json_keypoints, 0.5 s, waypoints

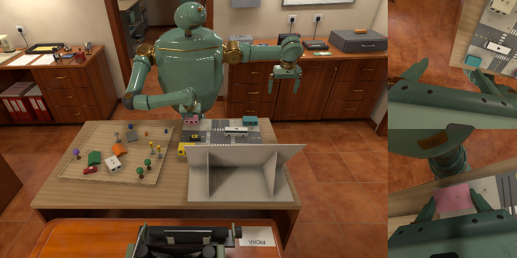R 278 6 49, -42 2 -91, 6 100 0, 77. L 340 458 243, 0 0 -100, 0 -100 0, 110. Base. Camera 1381 78 812, -79 -5 -61, -2 100 -4
{"right": {"points": [327.6, 3.2, 157.9, 274.7, -42.6, 49.0, 280.4, 54.3, 48.7]}, "left": {"points": [339.7, 457.9, 362.8, 339.6, 392.8, 242.8, 339.7, 522.8, 242.8]}, "base": [0.0, 0.0, 0.000]}

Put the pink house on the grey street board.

{"right": {"points": [328.1, 3.8, 157.6, 274.8, -49.3, 48.8, 281.2, 61.6, 48.3]}, "left": {"points": [339.7, 457.7, 362.8, 339.7, 392.6, 242.8, 339.7, 522.6, 242.8]}, "base": [0.0, -0.1, 0.000]}
